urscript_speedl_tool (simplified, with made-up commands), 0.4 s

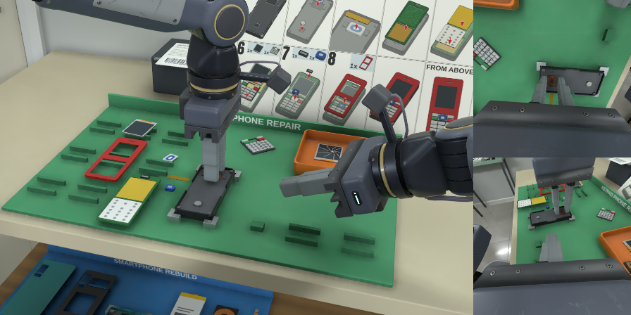R 79 408 596, -80 45 39, 43 0 90, 0. L -23 434 679, 0 100 0, -27 0 -96, 19. Camera 468, 1 52 85, 100 -2 0

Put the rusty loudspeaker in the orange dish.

right: speedl(in_tool([0.000, 0.000, 0.000, 0.00, 0.00, 0.00]), a=5)
right: rq_move(253)
left: speedl(in_tool([-0.003, -0.002, 0.007, 0.00, -0.02, -0.01]), a=5)
left: rq_move(211)
